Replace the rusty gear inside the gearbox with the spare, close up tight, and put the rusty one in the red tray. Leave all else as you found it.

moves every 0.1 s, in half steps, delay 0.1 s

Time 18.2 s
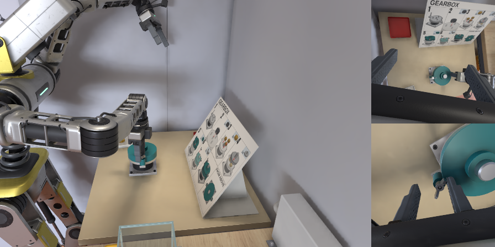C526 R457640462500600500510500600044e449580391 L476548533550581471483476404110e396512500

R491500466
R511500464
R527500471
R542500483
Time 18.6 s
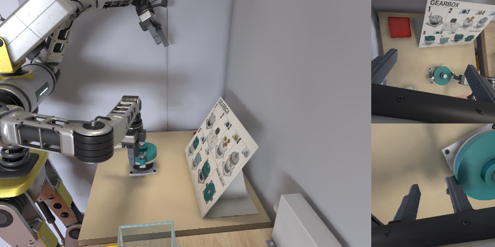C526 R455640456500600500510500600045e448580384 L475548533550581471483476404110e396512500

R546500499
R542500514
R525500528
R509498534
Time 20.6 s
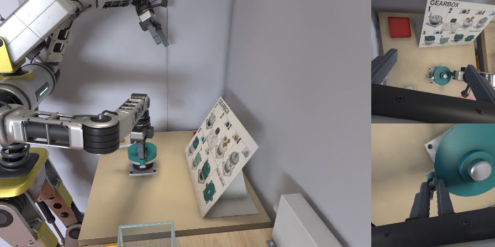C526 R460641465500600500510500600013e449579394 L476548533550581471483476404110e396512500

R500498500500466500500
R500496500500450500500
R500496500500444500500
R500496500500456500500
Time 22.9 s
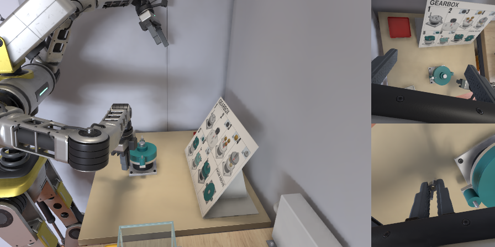C526 R447647451500600500522500598013e446583380 L475548533550581471483476404110e396512500

R495570496500504500500
R500550500
R500530500
R500512500
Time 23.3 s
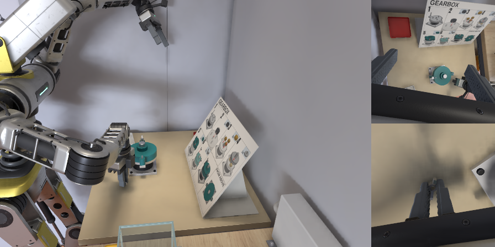C526 R445662449500600500529500596013e445591379 L476548533550581471483476404110e396512500

hold
hold
R500500500
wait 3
R500500500500500500520
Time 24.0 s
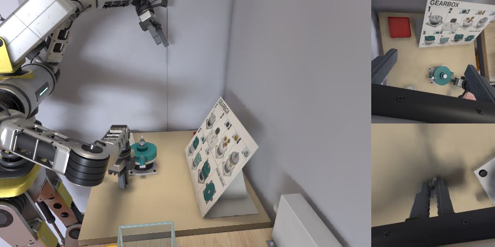C526 R445663449500600500529500596013e445592379 L476548533550581471483476404110e396512500

hold
hold
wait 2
R500484500
R500464500
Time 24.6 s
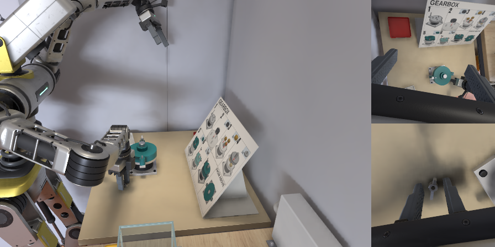C526 R445663449500600500529500596033e445592379 L476548533550581471483476404110e396512500

R500438500
R499416502
R502404513500508500500
R506406529500518500500
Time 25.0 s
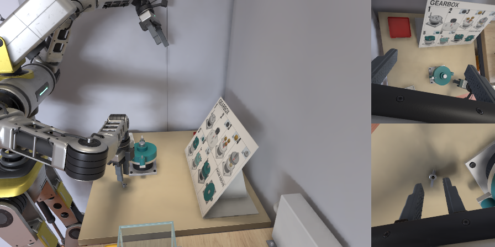C526 R445651450500600500529500596033e445585378 L476548533550581471483476404110e396512500

R511426555500536500500
R516452580500552500500
R518470595499562502500
R521478600500566500500
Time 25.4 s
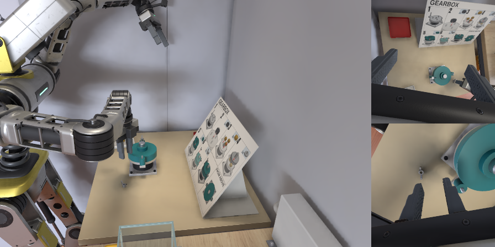C526 R447635461500600500552500585033e449578388 L475548533550581471483476404110e396512500

R521482600500566500500
R520482602501566498500
R520488602502566499500
R521498598502564499500
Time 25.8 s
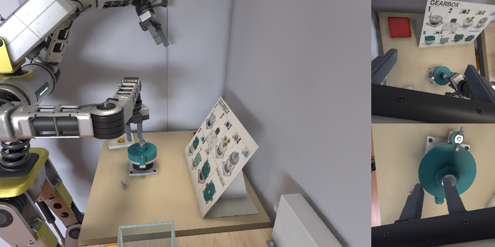C526 R451630483500600499587501550033e449576411 L476548533550581471483477404110e396512500

R516528572501548498500
R510558538501526498500
R506562514
R503546503
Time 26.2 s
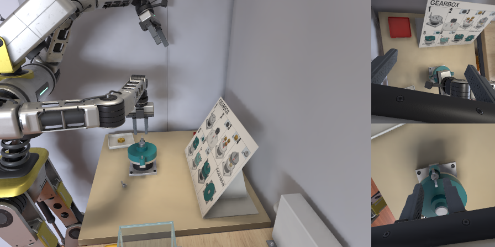C526 R454635498500600500599500517033e446579427 L475548533550581471483476404110e396512500

R500524500
R500510500500500500500
hold
hold
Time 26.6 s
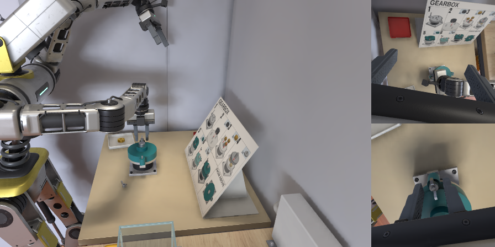C526 R455642499500600500599500516033e445582427 L476548533550581471483476404110e396512500

R500500500500500500468
hold
hold
hold
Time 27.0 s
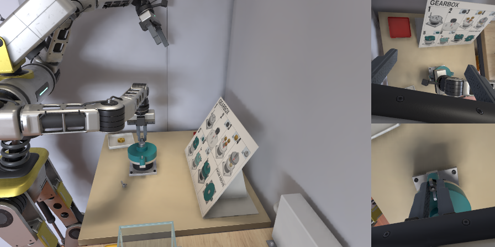C526 R455642499500600500599500516013e445582427 L476548533550581471483476404110e396512500

R498500499500498500500
R498500499500482500500
R500500500500458500500
R500498500500430500500
R500498500500406500500
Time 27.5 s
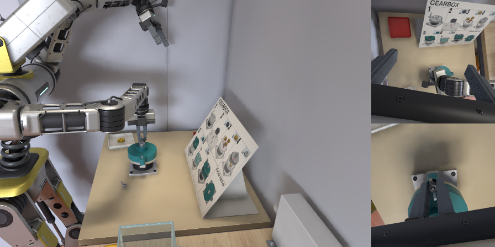C526 R455642499500600500595500531013e445582427 L476548533550581471483476404110e396512500

R500498500500396500500
R500498500500394500500
R500498500500402500500
R500498500500416500500
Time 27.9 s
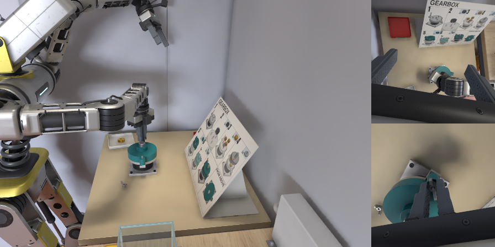C526 R455642499500600500550500587013e445581427 L476548533550581471483476404110e396512500

R500498500500446500500
R500498500500478500500
hold
hold
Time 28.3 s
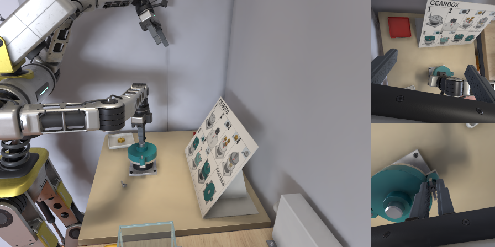C526 R455642499500600500510500600013e445581427 L476548533550581471483476404110e396512500

hold
hold
R500496500
hold
hold
R502496501500500500531
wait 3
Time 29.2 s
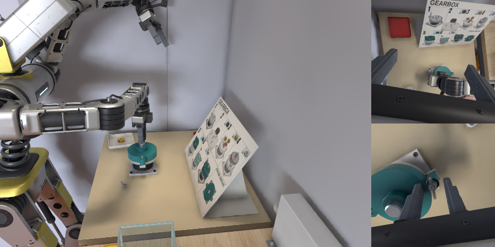C526 R455641499500600500510500600044e445581427 L476548533550581471483476404110e396512500

R499500502
R499498510
R508496517
R525496516
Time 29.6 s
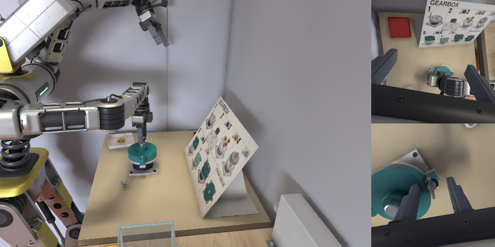C526 R455641500500600500510500600044e445581428 L476548533550581471483476404110e396512500

R535498515
R529500523
R509500532
R492500535
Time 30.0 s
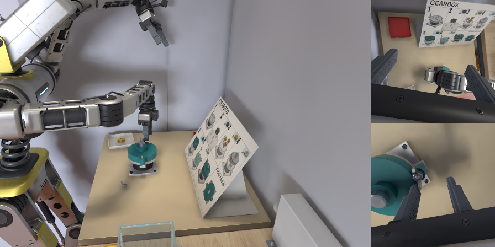C526 R461640504500600500510500600045e443581434 L476548533550581471483476404110e396512500

R474500530
R461500520
R455500505
R455500491
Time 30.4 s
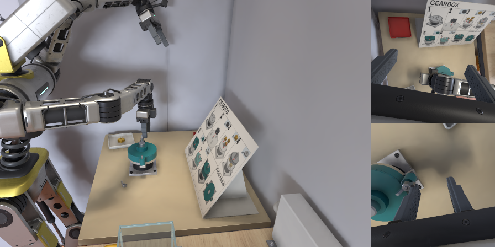C526 R457640509500600500510500600044e440581439 L476548533550581471483476404110e396512500

R469500476
R489500467
R506500464
R526500468
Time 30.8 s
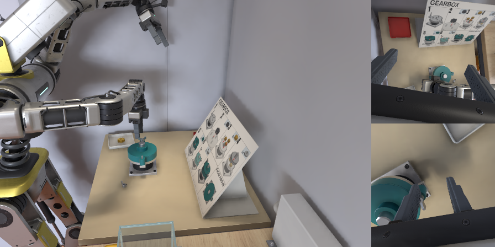C526 R450640506500600501510499600044e443580433 L476548533550581471483476404110e396512500

R540500478
R548500493
R545500509
R528500525
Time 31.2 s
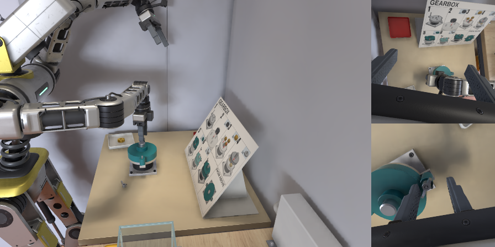C526 R457640501500600500510500600044e444580430 L475548533550581471483476404110e396512500

R511500534
R494500536
R476500531
R461500520
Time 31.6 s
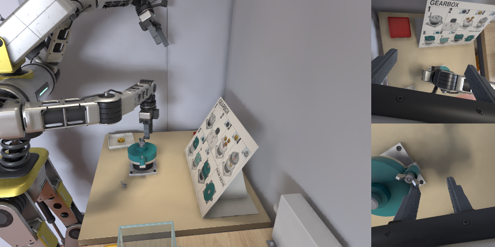C526 R460640507500600500510500600045e440580438 L476548533550581471483476404110e396512500

R455498505
R455498491
R469500476
R489502467
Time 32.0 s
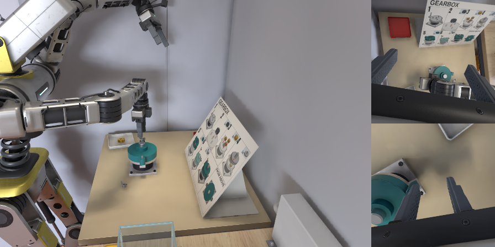C526 R452640509500600500510500600044e441580437 L475548533550581471483476404110e396512500

R506500464
R524500468
R540500478
R547500495
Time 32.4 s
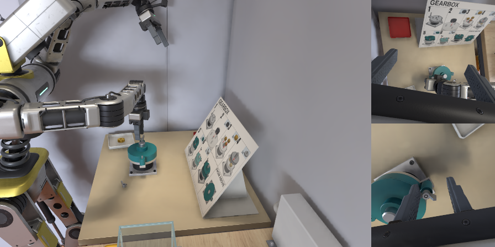C526 R452640502500600501510499600044e444580430 L475548533550581471483476404110e396512500

R545500509
R528500525
R511500533
R494500536
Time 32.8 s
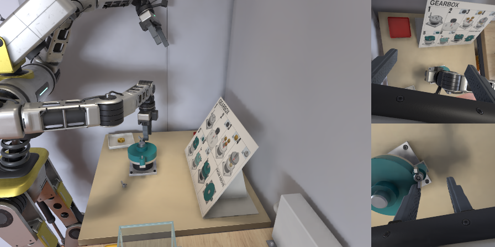C526 R460640503500600500510500600045e443580434 L476548533550581471483476404110e396512500

R476500532
R460500522
R455500505
R455500489
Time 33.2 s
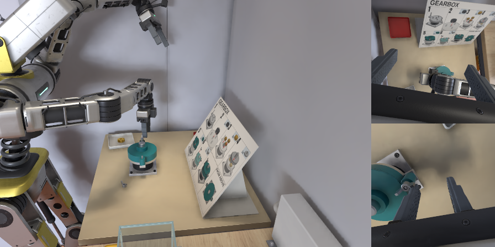C526 R457640509500600500510500600044e440580439 L476548533550581471483476404110e396512500

R470500474
R489500467
R506500466
R526500470
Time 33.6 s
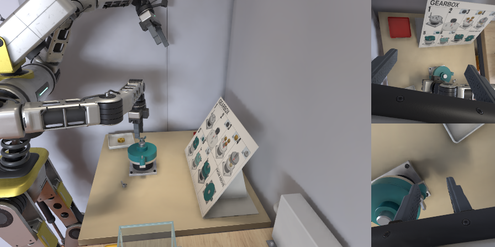C526 R450640506501600501510499600044e443580433 L476548533550581471483476404110e396512500

R540500478
R546500493
R546500507
R531500524
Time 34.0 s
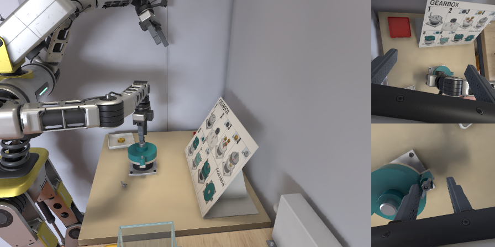C526 R457640501500600500510500599044e444580430 L475548533550581471483476404110e396512500

R513498533
R494498536
R474500532
R461500520
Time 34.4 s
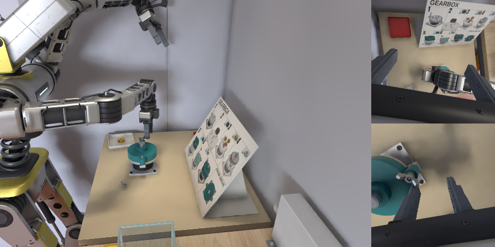C526 R460640507500600500510500600044e441580438 L476548533550581471483476404110e396512500

R455500505
R455500491
R469500476
R489500467
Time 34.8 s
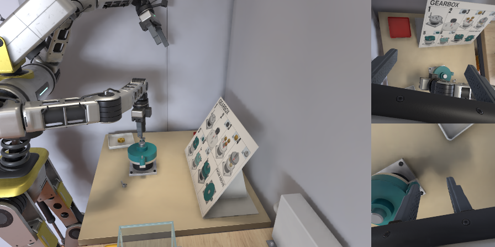C526 R452640509500600500510500600044e441580437 L475548533550581471483476404110e396512500

R506500464
R524500468
R533502474
R521504477
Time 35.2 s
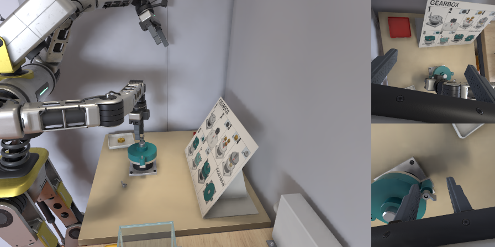C526 R452640502500600501510499600044e444580430 L475548533550581471483476404110e396512500

R507506483
R498504491
hold
hold
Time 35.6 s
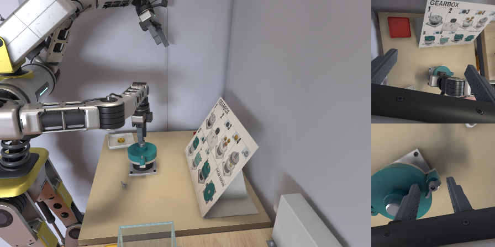C526 R455641499500600500510500600044e446580427 L476548533550581471483476404110e396512500

hold
hold
hold
R499502502
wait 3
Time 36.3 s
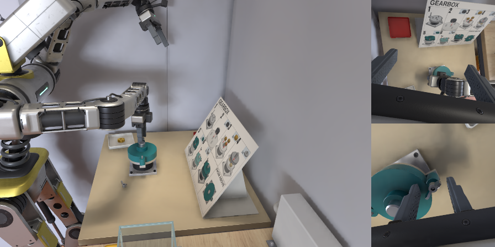C526 R455641499500600500510500600044e445580427 L476548533550581471483476404110e396512500

R502500501500500500460
R502500501500500500460
R500500500500500500474
hold
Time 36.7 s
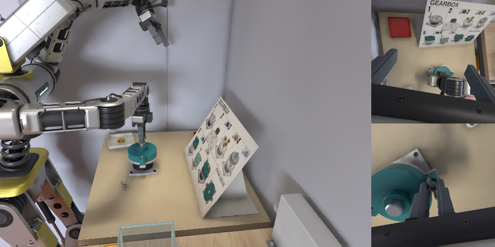C526 R455641499500600500510500600013e445580427 L476548533550581471483476404110e396512500

R500498500500492500500
R500496500500470500500
R500496500500452500500
R500496500500446500500
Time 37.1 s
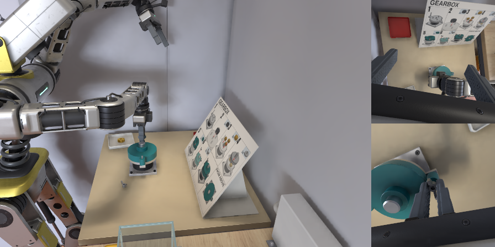C526 R455641499500600500495500600013e445580427 L476548533550581471483476404110e396512500

R500496500500454500500
R500498500500474500500
hold
hold
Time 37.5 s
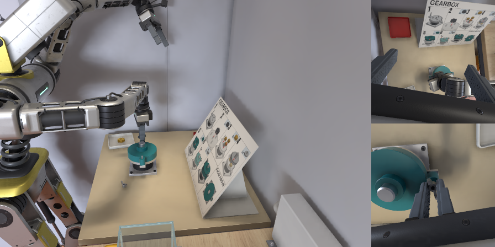C526 R455640499500600500468500595013e445579427 L476548533550581471483476404110e396512500

R500480500
R497458497
R488452476
R479460452
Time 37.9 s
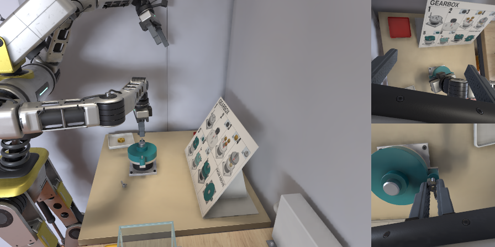C526 R454634498500600500468500595013e446577427 L476548533550581471483476404110e396512500

R470490431
R464524418
R460540411
R460542411
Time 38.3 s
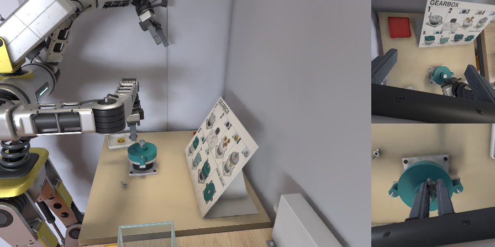C526 R448634482501600501468500595013e449575412 L476548533550581471483476404110e396512500

R459542413
R460542411
R460540411
R461540413
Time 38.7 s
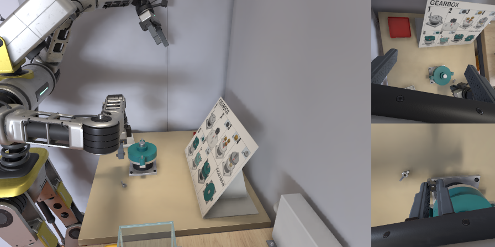C526 R439643463500600500469500595013e449580394 L476548533550581471483476404110e396512500

R462548418
R465556427
R479564452
R490566476
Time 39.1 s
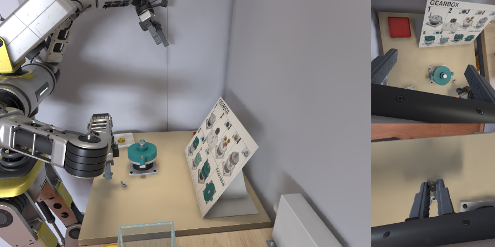C526 R431654446500600500469500595013e445585378 L475548533550581471483476404110e396512500

R498550493
R500530500
R500514500
hold
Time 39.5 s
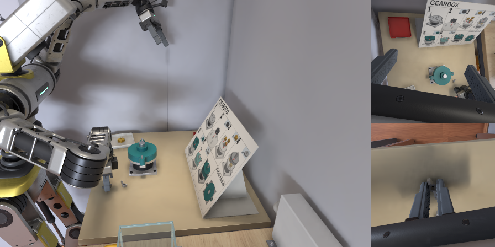C526 R430664445500600500469500595013e444590376 L476548533550581471483476404110e396512500

R500502500
hold
R500500500
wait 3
R500500500500500500540
R500500500500500500540
R500500500500500500540
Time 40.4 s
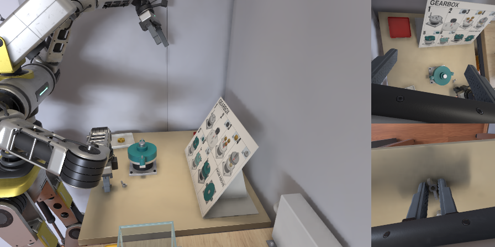C526 R430664445500600500469500595034e444591376 L476548533550581471483476404110e396512500

hold
R500498500
R500482500
R502462501500502500500
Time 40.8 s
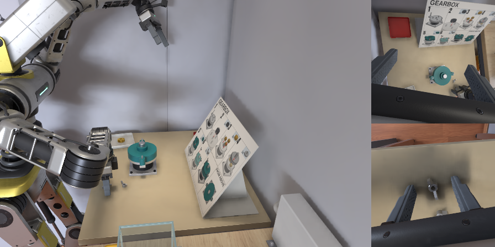C526 R430663445500600500469500595058e444591376 L476548533550581471483476404110e396512500

R508444509503518497500
R515434521506540495500
R521444529510558495500
R525462535514568496500
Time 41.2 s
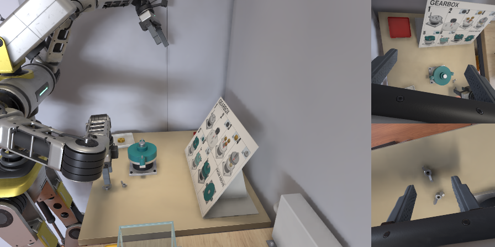C526 R433651448503600503488497599058e445586376 L476548533550581471483476404110e396512500

R529474538516574496500
R528476540516574496500
R528476540518574497500
R529476538521574500500
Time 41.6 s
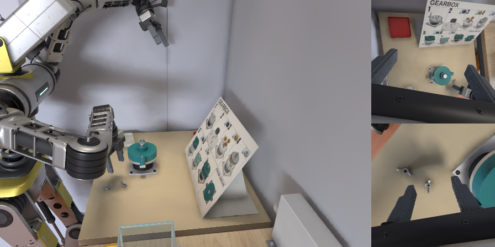C526 R439645456510599511541486590058e445586378 L476548533550581471483476404110e396512500

R527476537522574502500
R529476538522574502500
R529476538524572505500
R529476538526572505500e503506518
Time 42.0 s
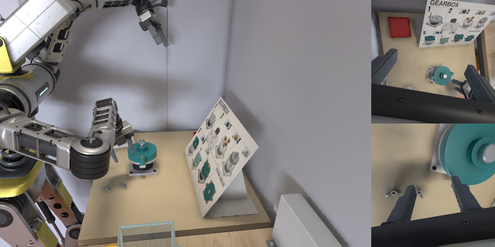C526 R445639464517597520582475551058e446588381 L476548533550581471483476404110e396512500

R529476538527572506500
R526474539527570508500
R527474537528570510500
R529476538532570512500
